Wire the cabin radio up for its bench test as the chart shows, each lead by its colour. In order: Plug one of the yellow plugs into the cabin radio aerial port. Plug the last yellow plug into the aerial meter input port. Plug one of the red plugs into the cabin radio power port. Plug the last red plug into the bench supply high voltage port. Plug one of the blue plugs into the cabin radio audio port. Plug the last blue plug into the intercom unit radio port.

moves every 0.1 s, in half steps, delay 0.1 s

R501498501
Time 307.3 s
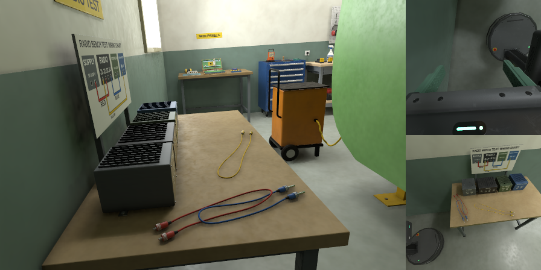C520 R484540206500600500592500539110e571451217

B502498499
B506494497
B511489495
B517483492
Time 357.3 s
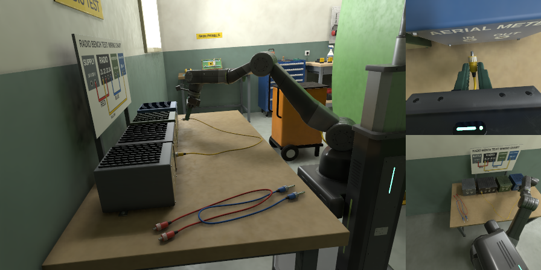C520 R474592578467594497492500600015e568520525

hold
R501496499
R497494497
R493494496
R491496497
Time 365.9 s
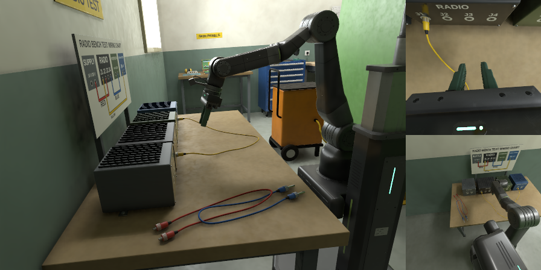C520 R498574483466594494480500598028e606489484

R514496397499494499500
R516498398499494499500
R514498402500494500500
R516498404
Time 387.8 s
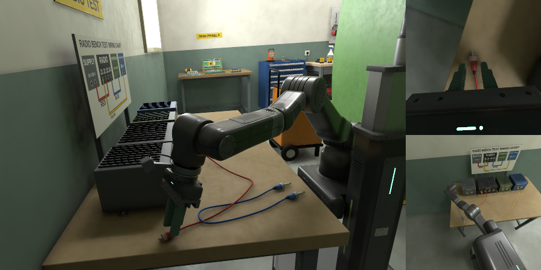C520 R478599365471594483451500587028e573535426

R501508501
R501508501
R501506501
R503504503
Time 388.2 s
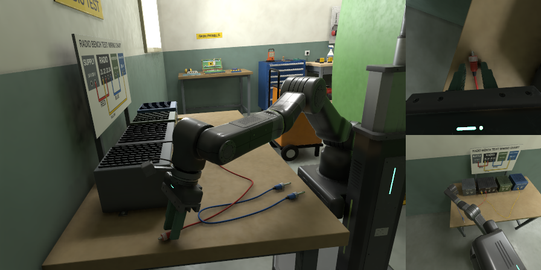C520 R478601365471594483451500587028e573536425

R503502503
R503502503
R501502501
R501500501
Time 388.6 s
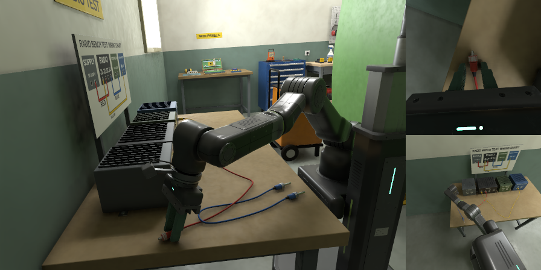C520 R478602365471594483451500587028e573536425

R501500501
R501502501
R501502501500500500472
R501498501
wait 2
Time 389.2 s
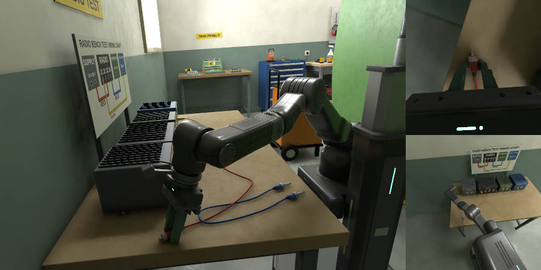C520 R478602365471594483451500587028e573536425

hold
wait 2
R504488501
R504478501
R507464504499502501500
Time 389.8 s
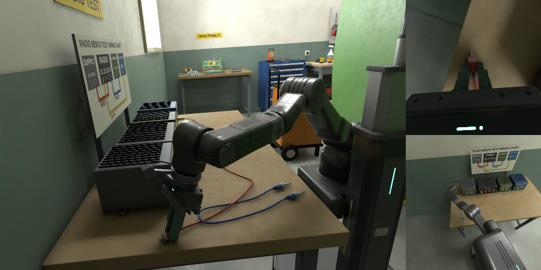C520 R478602365471594483451500587015e573536425

R510456507
R514446508
R516442510500502500500
R517440514500504500500
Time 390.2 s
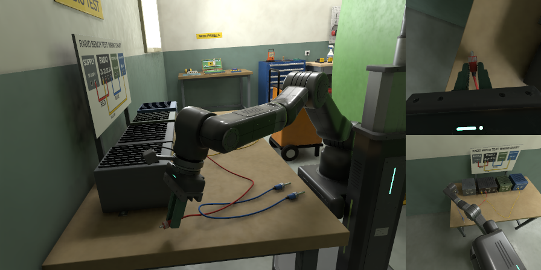C520 R481592366470594483452500588015e576530427

R520440517500504500500
R523444519500504500500
R524448521500506500500
R529450525500506500500
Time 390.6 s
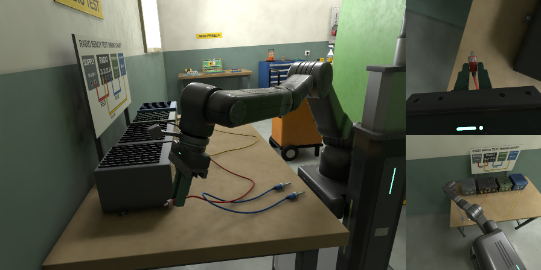C520 R485580369469594484455500589015e580523431

R532450528500506500500
R534454533500508500500
R533462538501508499500
R532474548500510500500
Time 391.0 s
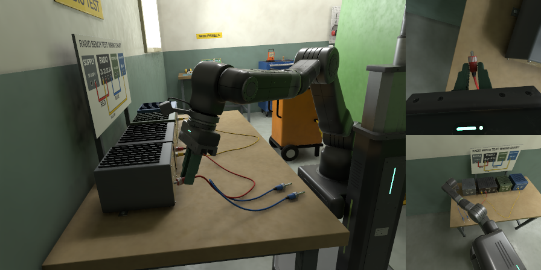C520 R490571374468594485459500591015e585516435

R529486556500510500500
R528492560500510500500
R525498560501510499500
R522498561500510500500
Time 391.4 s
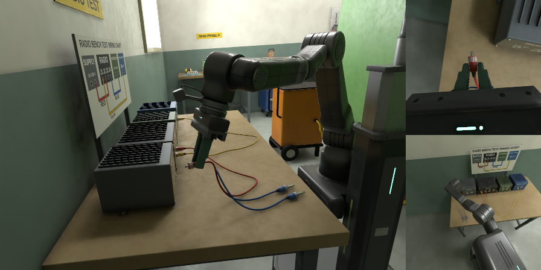C520 R496567385468594488466500594015e592506443

R519498561500510500500
R518496562500510500500
R514496561500510500500
R508498561500512500500
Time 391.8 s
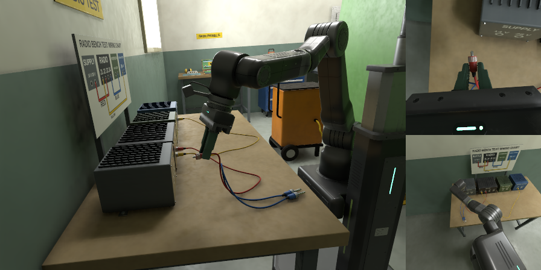C520 R500567399467594490474500596015e599498453

R504502559501512499500
R498512559501512499500
R494522558500510500500
R488530553500510500500
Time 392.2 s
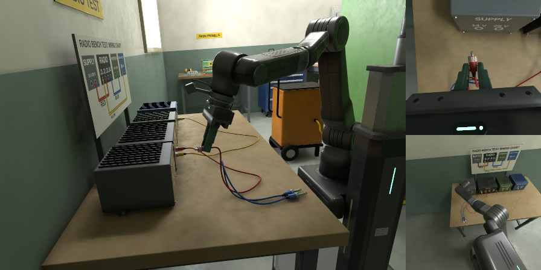C520 R500569412467594494482500598015e600496459

R485534547500510500500
R484542540500508500500
R482546536500508500500
R476548527
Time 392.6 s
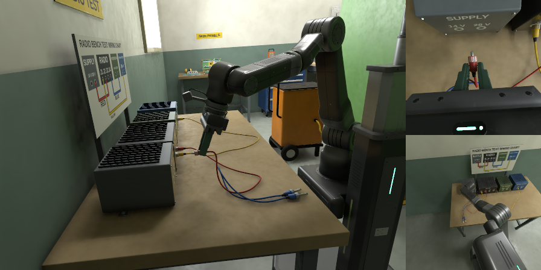C520 R497576420466594495488500599015e598496460

R473548516500504500500
R472544506
R473536505
R479526505
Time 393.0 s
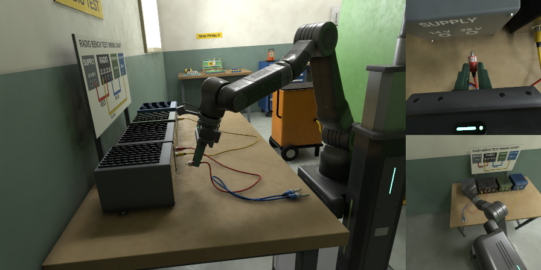C520 R491587424467594497491500600015e592500458

R487516502500500500500
R494508500
hold
hold
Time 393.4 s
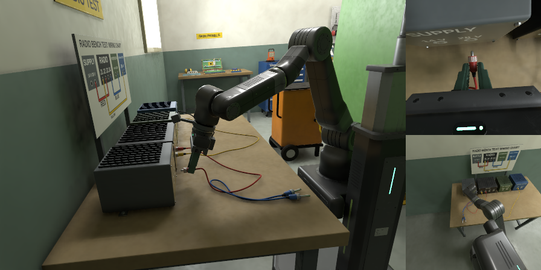C520 R487592424467594497491500600015e588503457

hold
R500498503
R497498503
R493498502
R492498500
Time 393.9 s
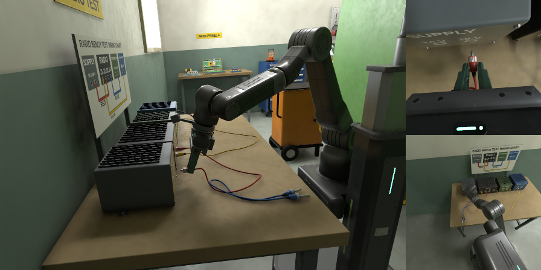C520 R487591424467594497491500600015e587503457

R490498502
R490498502
R490498502
R493498502
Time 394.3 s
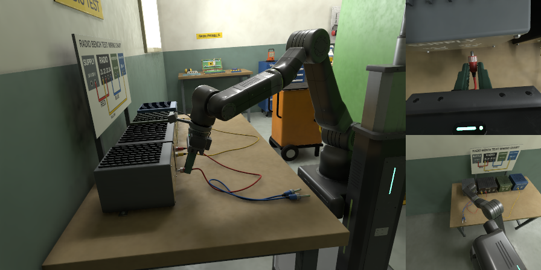C520 R484591424467594497491500600015e585505456

R496498501
R497498500
R497498503
R497498503
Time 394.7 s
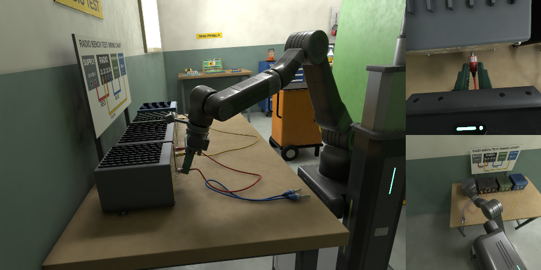C520 R483591423467594497491500600015e584505456

R497498503
R497498503
R496498501
hold
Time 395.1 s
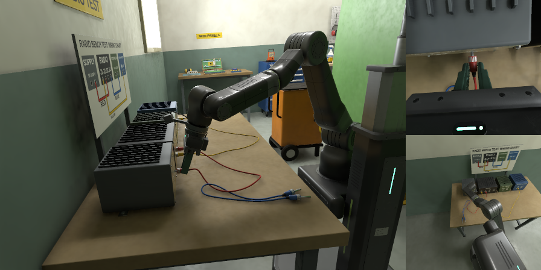C520 R482591423467594497491500600015e584506456

R496498501
hold
R496498501
hold
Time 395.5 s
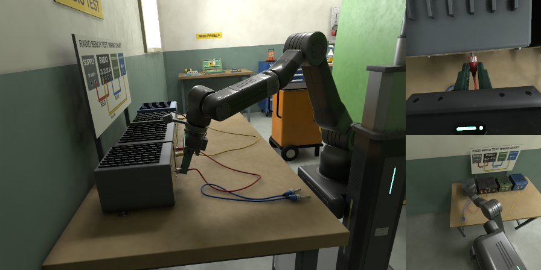C520 R482591423467595497491500600015e583506455

R496498501
R494498503
R493498502
hold
R493498502
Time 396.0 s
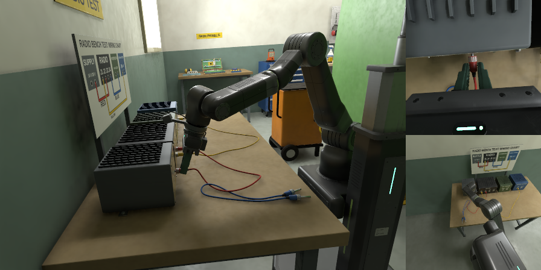C520 R482591423468595497491500600015e583506455

hold
R492498500
hold
R490498499
R492498500
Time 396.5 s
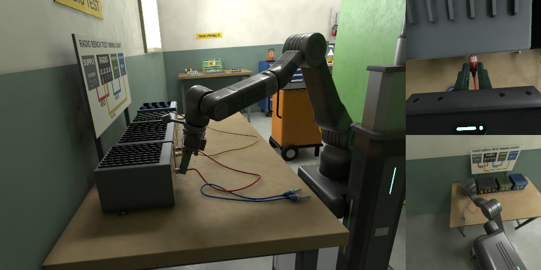C520 R481591423468595497491500600015e582507455

hold
R493498502
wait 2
R497498500
R501498501
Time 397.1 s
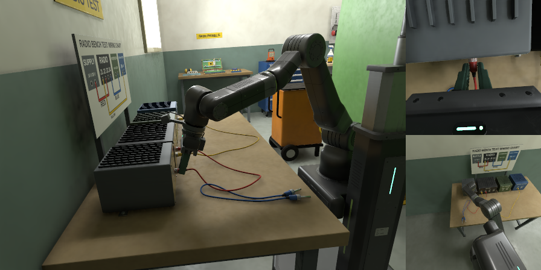C520 R480591423468595497491500600015e582507455

R504500501
R506500503
hold
hold
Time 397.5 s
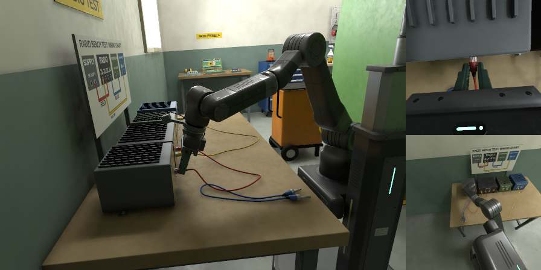C520 R480591423466594497491500600015e583506455

R506498503
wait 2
R506498503500500500514
R506498503500500500513
hold
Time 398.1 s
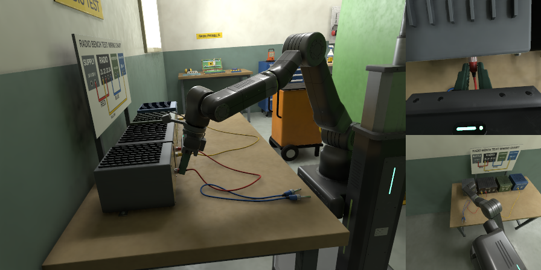C520 R480592423466594497491500600015e583506455

hold
hold
R501498501
hold
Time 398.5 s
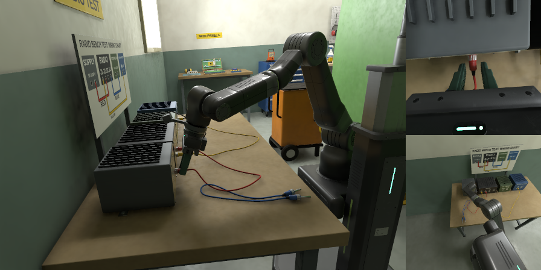C520 R481591423466594497491500600028e583506455

hold
hold
hold
R506486503
R510470504
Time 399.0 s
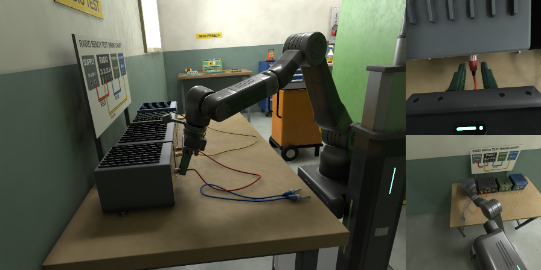C520 R481591423466594497491500600028e583506455

R518452504500496500500
R528444502500492500500
R541446501500482500500
R549456495500470500500
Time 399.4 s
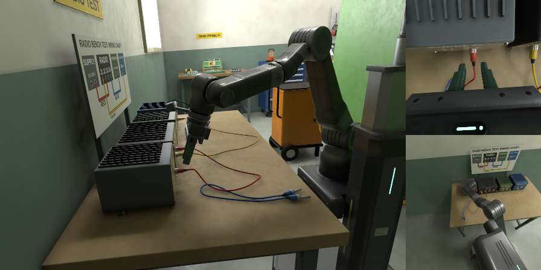C520 R487580424467594495484500599028e590501459

R548466491500464500500
R542474485500464500500
R538480484499464499500
R537484485499464499500
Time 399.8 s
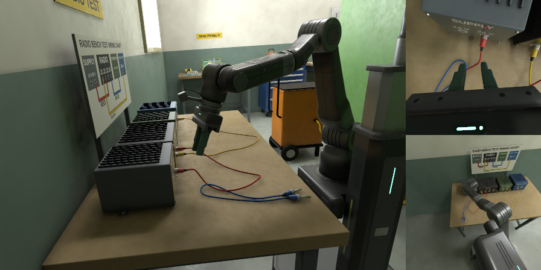C520 R496574420469594486458500591028e598496462

R535488487500466500500
R535492487500466500500
R535496487500464500500
R534496488500464500500
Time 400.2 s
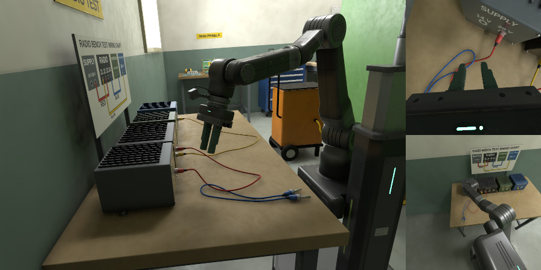C520 R502573418473594479439500579028e601494464

R535498490500464500500
R535500490499466499500
R532498490499466499500
R531498488500464500500
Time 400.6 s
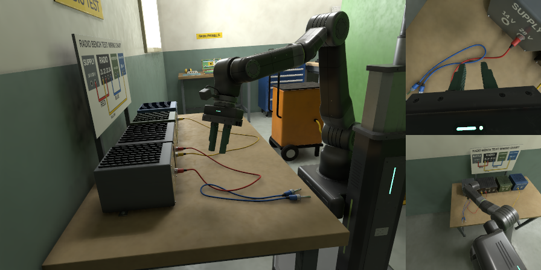C520 R510573414481594472418500557028e604492466

R531500488500464500500
R532500487500464500500
R531500488500464500500
R528500488500464500500
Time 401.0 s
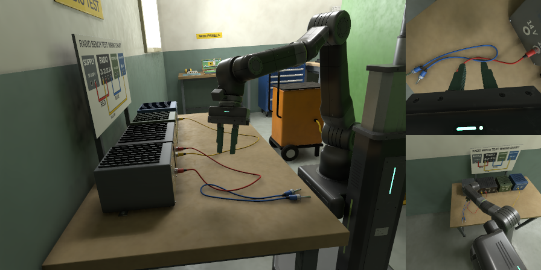C520 R517573411489594468406500533028e606492466

R528502488499466499500
R530502490500466500500
R530502490500464500500
R528500488500464500500
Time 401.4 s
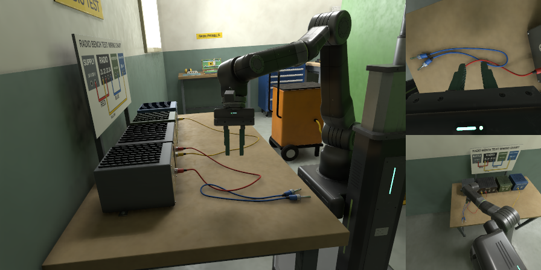C520 R522573409496594466401500511028e606492466

R527500490499464499500
R528500491500464500500
R528500494500466500500
R528500494500466500500
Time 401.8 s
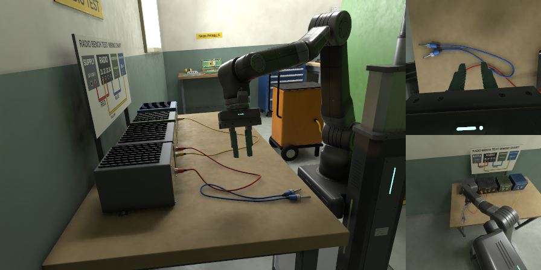C520 R528574406507594467402500480028e605492464

R527502493500464500500
R527502493500464500500
R527502493500464500500
R527502493500464500500
